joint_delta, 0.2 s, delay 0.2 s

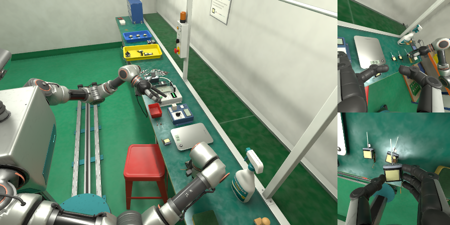R joints 63 21 -37 60 -125 102 -83, 696 -189 850, 5 20 -98, 26 -95 -18, 35, tips 0 -26 144, 23 26 146, 0 27 146, -23 26 146. L joints 37 38 -14 105 -106 68 -70, 631 186 1008, 60 -67 -45, -39 -73 57, 19, tips 0 19 129, 23 -101 131, 0 -18 130, -23 -101 131. Torso joints 605. Base. Camera 461 -589 1639, 20 72 -67, 96 -27 0

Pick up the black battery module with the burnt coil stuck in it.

R488472525494558506453485t500531486i500481494m500480494r500482495 L587402402461348584734501t500501499i500498498m500500500r500498498
